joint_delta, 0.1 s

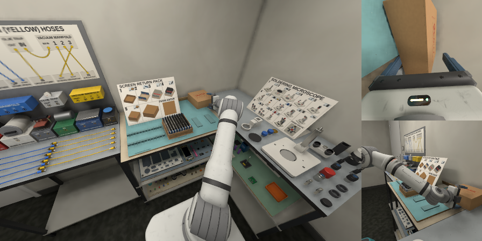R joints 43 61 63 100 43 -31, 783 -463 68, 95 4 -31, 31 1 95, 110. Torso joints 382. Base. Head -22 40. Camera 3 118 624, 71 -29 -64, -37 -93 0

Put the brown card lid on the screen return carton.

R502500509528511471500 B500500500
